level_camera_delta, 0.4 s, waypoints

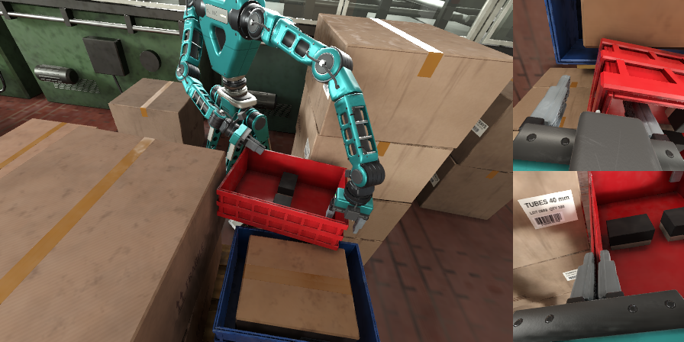R 59 559 762, 86 41 -31, -29 -10 -95, 8. L 305 579 432, 1 100 1, -96 0 29, 75. Camera 1349, 5 66 75, 100 -7 0

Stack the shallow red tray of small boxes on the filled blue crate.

R499499500500500501492 L500481502501500500500
